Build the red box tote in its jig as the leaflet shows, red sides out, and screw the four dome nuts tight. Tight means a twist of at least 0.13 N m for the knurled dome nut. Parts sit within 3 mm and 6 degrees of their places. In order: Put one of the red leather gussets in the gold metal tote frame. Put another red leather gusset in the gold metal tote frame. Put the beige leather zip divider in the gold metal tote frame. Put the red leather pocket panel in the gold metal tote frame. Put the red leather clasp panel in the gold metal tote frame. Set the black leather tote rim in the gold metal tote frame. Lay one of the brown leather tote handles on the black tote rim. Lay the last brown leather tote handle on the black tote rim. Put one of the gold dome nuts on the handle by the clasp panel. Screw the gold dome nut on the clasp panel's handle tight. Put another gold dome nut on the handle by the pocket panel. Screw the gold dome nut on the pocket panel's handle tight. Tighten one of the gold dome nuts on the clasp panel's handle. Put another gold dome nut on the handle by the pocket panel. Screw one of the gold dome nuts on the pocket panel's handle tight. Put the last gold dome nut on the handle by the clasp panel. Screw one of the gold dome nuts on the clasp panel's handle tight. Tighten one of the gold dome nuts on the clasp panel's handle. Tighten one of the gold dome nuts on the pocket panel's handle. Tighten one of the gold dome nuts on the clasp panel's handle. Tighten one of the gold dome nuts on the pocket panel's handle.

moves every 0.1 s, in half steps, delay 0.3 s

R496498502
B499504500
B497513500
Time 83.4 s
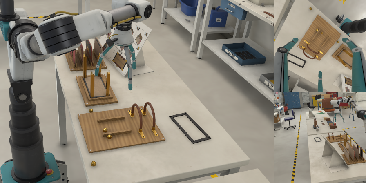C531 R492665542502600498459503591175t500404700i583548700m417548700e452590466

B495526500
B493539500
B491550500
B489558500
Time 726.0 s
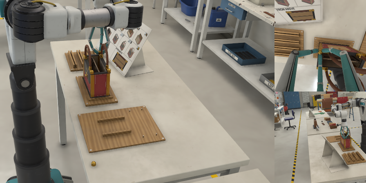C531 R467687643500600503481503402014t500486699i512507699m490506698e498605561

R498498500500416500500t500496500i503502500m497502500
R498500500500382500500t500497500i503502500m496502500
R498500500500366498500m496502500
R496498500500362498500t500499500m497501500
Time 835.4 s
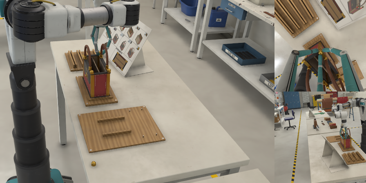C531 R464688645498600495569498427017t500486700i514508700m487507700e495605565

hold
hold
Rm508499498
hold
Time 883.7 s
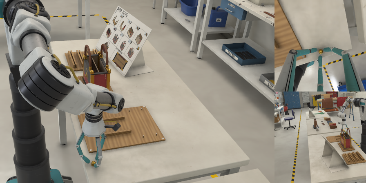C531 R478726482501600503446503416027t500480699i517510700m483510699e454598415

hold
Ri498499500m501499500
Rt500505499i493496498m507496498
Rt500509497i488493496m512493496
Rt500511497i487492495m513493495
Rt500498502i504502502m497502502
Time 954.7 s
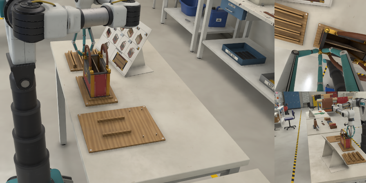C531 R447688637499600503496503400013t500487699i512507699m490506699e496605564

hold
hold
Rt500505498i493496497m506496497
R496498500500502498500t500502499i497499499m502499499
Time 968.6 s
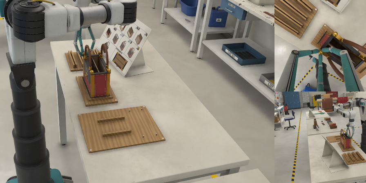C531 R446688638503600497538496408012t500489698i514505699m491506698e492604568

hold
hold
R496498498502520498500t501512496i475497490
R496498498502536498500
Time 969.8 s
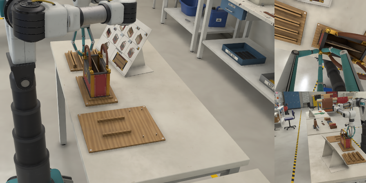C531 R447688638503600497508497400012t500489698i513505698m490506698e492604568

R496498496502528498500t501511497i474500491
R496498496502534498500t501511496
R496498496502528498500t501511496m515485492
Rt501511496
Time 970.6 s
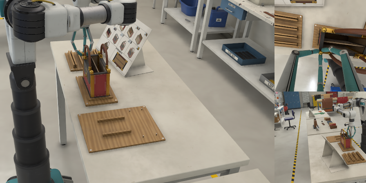C531 R447688637504600497491498400012t500489698i513504698m490507699e492604568

Rt500503499i493500498m504496498
Rt500499500i500501500m500501500
Rt500499500i501502500m498501500
Rt500499500i501502500m497501500
Rt500499500i501502500m497501500
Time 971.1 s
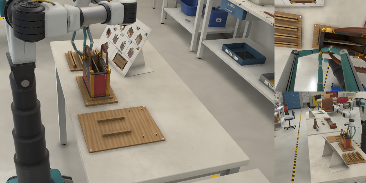C531 R447688637504600497490498400013t500488698i514503698m490507698e492604568

Rt500495500i504505500m494503501
Rt500492501i504506501m494503501
Rt500492501i503505501m494503501
Rt500496501
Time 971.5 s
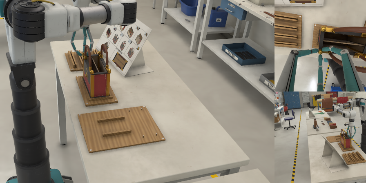C531 R447688637504600497490498401019t500485698i517505699m487508699e492604568

Ri500501500
Ri500501500
hold
hold
R498498500498452502500t500503499i497498499m503498499
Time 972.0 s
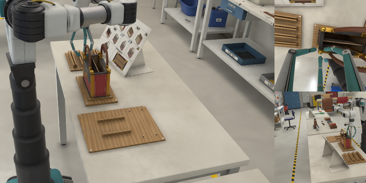C531 R447688637504600497490498401032t500477699i520511699m481511700e492604568

R498498502496404504500t500508498i490494497m510494497
R498498502495364508500t500502499i497499499m503498499
R498498502493358509500t500506499i492496498m508495498
R498498502494394506500t500496502i505503502m495503502
hold
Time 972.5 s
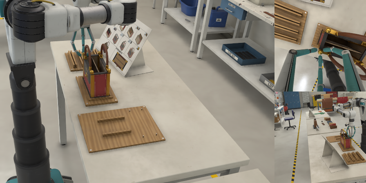C531 R446688638503600497520496402020t500483698i514508698m486508698e492604568

R498498500500476500500i506502502m494504502
hold
Ri500499500
R498498500500500500500i499500500
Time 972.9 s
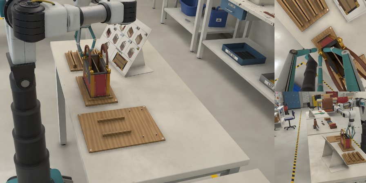C531 R445688639502600495568495427027t500480700i518510699m483510699e492604569

hold
Rt500502499i498499499m501499499
R496500500t500506498i493496498m507496498
R496500500500502500500t500503500i498499500m502499500
Rt500503501i497498501m503498501
Rt500503501i498499501m498501501
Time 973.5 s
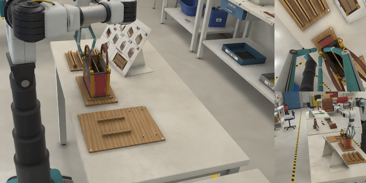C531 R445688639502600496570496428027t500480699i517510699m483510699e492603569

R498498498500502500500t500501500i499500500m500500501
Rt500505498i494496498m507496498
R498498498500502500500t500509497i489493496m513493496
R498498500500502500500t500510497i486492495m514492495
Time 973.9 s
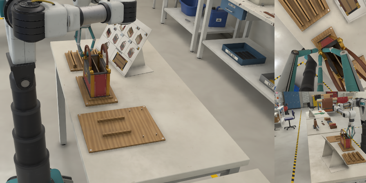C531 R445688639502600496569496428019t500485700i513508700m485508700e492604569

Rt500507498i488494496m510496497
R498498500500502500500
hold
Rm511498496
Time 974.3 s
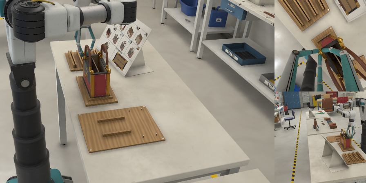C531 R445688639502600496568496427012t500488698i512506699m488505699e492604568

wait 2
Rt500511496i483491493m516495494
R498498500500504498500t500512496i481490492m518494493
R498498500502520498500
R498498498502534498500
R498498498502532498500m518494493
Ri480491492
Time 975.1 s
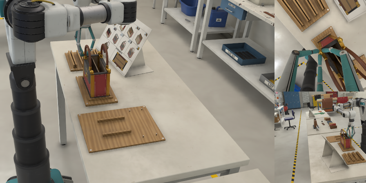C531 R445688639501600496568496426012t500489698i512506699m489505699e492604568

hold
Rt500512496i477492491m517491493
R498498498500502500500
hold
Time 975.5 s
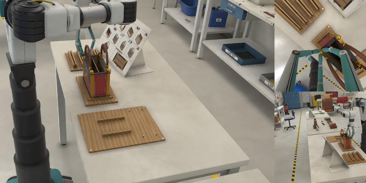C531 R445688639502600496555496417011t500489698i513505699m490507699e492604568

Ri478494492
hold
R498498498500510498500
R498498498502528498500t500511496m515491493
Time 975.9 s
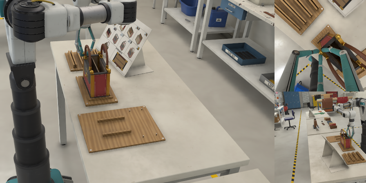C531 R445688639502600496554496416011t500489698i513505699m490507699e492604568

R498498498502534498500
R498498498502528498500i477496491m514490493
hold
Rt501512496i474497491m514487493
hold
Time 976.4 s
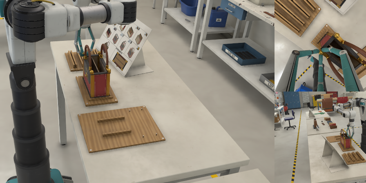C531 R446688638502600497545496411011t500490698i513504699m491508698e492604568

Ri474496490
Rt501513495i477491490
Rt501513495i477490490
R498498500500510500500
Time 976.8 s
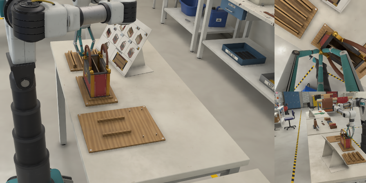C531 R446688638503600497539496408012t500489698i512508699m491507698e492604568

R498498500500528498500
R498498500500534498500
R498498498500528498500
hold
hold
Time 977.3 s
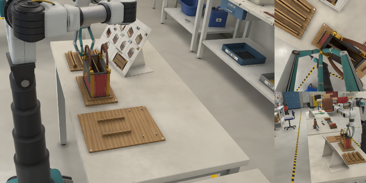C531 R446688638503600497532496405012t500489698i512508699m491507698e492604568

Rt501513496m512487494
hold
R500498498502504500500t501513495
R500498500502520498500
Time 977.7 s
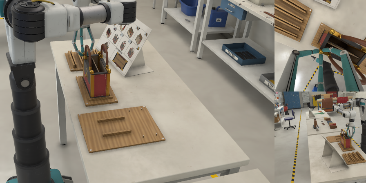C531 R446688638503600496524496403012t500489698i514507699m492507698e492604569

R500500500502534498500t501513495i474492489
R500500498500534498500t501513495m513491494
Rt501513495
Rt501513496m515491494
Rt501513496i474493490
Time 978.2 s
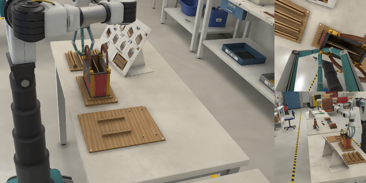C531 R446688638503600497513497401012t500489698i513506699m490504698e492604569

Rt501512496i474494490
Rt502513496
R496498496502510500500t502513496
R496498496502528498500t502512496
R496498496502534498500t502512496
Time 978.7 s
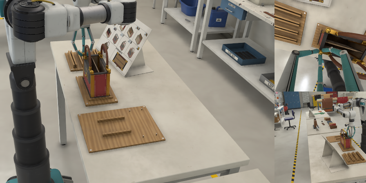C531 R447688638503600497507496400012t500489698i513506699m490505698e492604569

R496498496500528498500t502512496i473495490
Rt502512496i472497490m514489494
R496500496500506500500t502512495
Rt502512495i471498489m514488493
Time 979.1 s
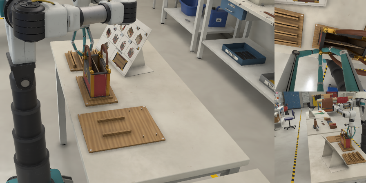C531 R447688637504600497495497400012t500489698i514504699m491506698e492604568

Rt502512495
Rt501509497i478498492m511490495
Rt500503499i492500498m504497499
Rt500499500i501500500m499500500
Rt500499500i501501500m499501500
Rt500499500i501502500m498501500
R498498498t500498500i501502500m497501500
Rt500494500i504505500m494503500
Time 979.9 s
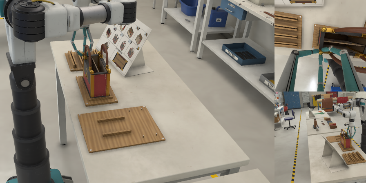C531 R447688637504600497490498400014t500488698i515504699m491507699e492604569

Rt500491500i505507500m493503500
Rt500493501i504507500m494503500
Ri501503500m496501501
Ri499500500
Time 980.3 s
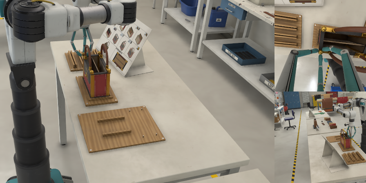C531 R446689637504600497490497401020t500484698i518506699m487509699e492604569

hold
hold
R498498500498452502500t500502501i498499501m502499500
R500498500496404506500t500502499i496498499m505497498
R500496500495364508500t500508498i489494497m512493497
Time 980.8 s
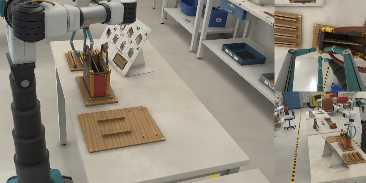C531 R446688637504600497490497401033t500477699i520511699m480511700e492604569

R500496500495358508500t500501500i499500500m499500500
R500498500496394506500t500498501m496502501
R498498500498440502500i505502502m494504502
hold
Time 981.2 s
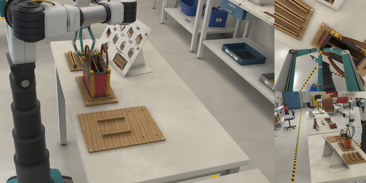C531 R446688638502600496539496408019t500483698i514508698m488507698e492604568

hold
R498498500500498500500
hold
hold
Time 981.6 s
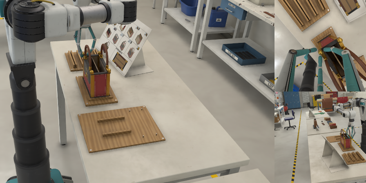C531 R445688639502600496569496428029t500479699i518510700m482511700e492603568

hold
Rt500504500i497498500m503498500
R496498500500502500500t500504499i494497498m506497498
Rt500501500i498499500m502499500
Rt500504500i496498500m504498500
R498498500500502500500t500503501
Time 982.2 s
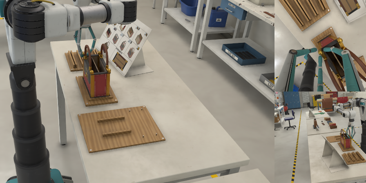C531 R445688639502600496570496429026t500481699i517509700m483510700e492603568

Rt500504500i496498500m504498500
R498498500500502500500t500500499i497499499m502499499
Rt500504498i492496497m507496497
R498500500500502500500t500508497i487493495m512494495
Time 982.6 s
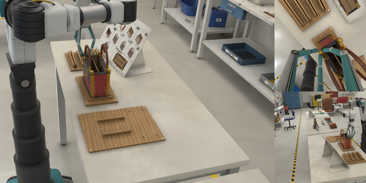C531 R445688639502600496569496428018t500485699i514508700m487507700e492603568

Ri487492494m513494495
R498498500500502498500
Ri487493495
Rm512496496
R498498500500500500500
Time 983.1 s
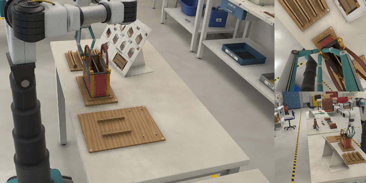C531 R445688639501600496568496427013t500488698i512507699m488505698e492603568

Rm513497496
hold
Rt500511496i482491492m519494493
Rt500512496i480490492m520493493
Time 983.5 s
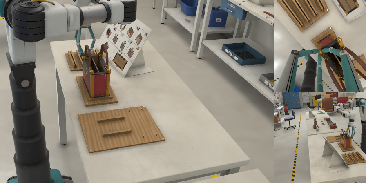C531 R445688639502600496568496427013t500488698i512506699m488504698e492603568

R496498500500512498500m521493492
R496498498502528498500i479490491
R498498498502536498500
R498498498
Rm519492492
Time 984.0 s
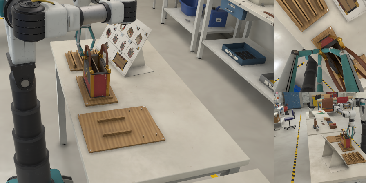C531 R445688639502600496566496425012t500489698i512506699m489505698e492603568

Ri478492491m518491492
hold
Ri477494491
hold
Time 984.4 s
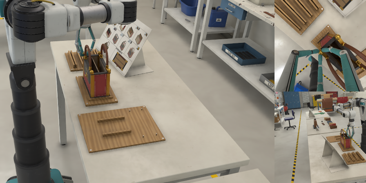C531 R446688639502600496555496416012t500489698i513505699m490506698e492603568

hold
R498498500500520498500
R498498500502536498500
R498498500502536498500i476495491m518490492
R498498498m517488492
hold
Ri477491491m515487493
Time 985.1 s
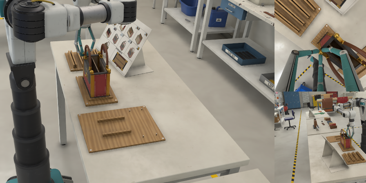C531 R446688638502600496545496411012t500489697i513505699m491507698e492603568

hold
hold
R498498500500518498500
R498498500500534498500
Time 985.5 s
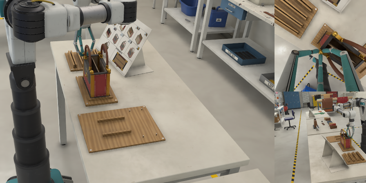C531 R446688638502600497539496408012t500488698i512508699m491506698e492603568

R498498500500534498500
hold
hold
Ri477492491m513486493
